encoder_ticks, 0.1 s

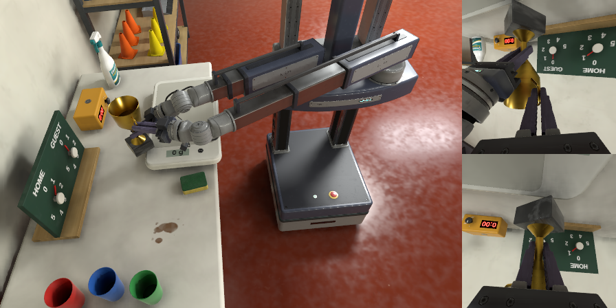R joints 69 40 40 -29 -38 35, 225 -820 159, 1 -84 -54, 100 1 0, 15. L joints -66 190 202 80 -47 -76, 288 -773 255, -37 -92 -13, 93 -35 -13, 5. Torso joints 539. Camera 1046 -461 1017, -62 -1 -78, 7 100 -6
2830,40,40,1714,1618,2451,15,1301,190,202,2954,1518,1188,5,539

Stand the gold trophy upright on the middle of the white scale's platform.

2828,33,33,1620,1576,2571,0,1299,194,207,2970,1436,1164,0,537
